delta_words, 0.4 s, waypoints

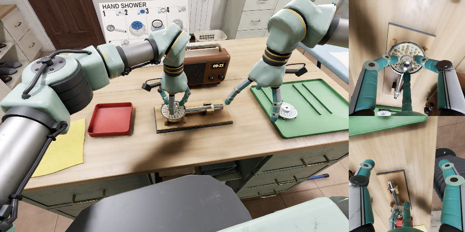R 256 392 390, 1 100 0, -50 1 -87, 142, tips 0 -82 147, 71 41 147, -71 41 147. L -4 455 432, 0 100 0, -80 0 60, 44, tips 0 30 146, 26 -15 147, -26 -15 147. Base. Head -15 50. Camera 533, 0 77 64, 100 0 0

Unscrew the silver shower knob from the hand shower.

R right 0 L right 0 cw 59 close 1t500501500i500499500m500500500 E500500
